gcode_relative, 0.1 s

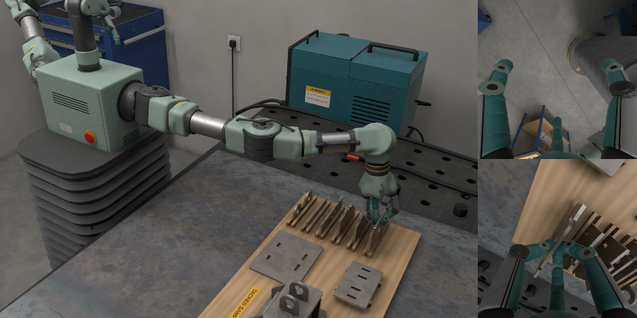R 161 -868 88, 0 -16 -99, 1 99 -16, 1, tips 0 -13 146, 5 4 146, -5 4 146. L 347 288 330, 0 0 -100, 0 -100 0, 142, tips 0 82 147, 71 -41 147, -71 -41 147. Base. Camera -881 -1075 911, 72 44 -54, 53 -85 0

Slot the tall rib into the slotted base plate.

T1 G91 G1 X0.0 Y-0.1 Z7.7 A0.0 B0.0 C0.0 S22.6
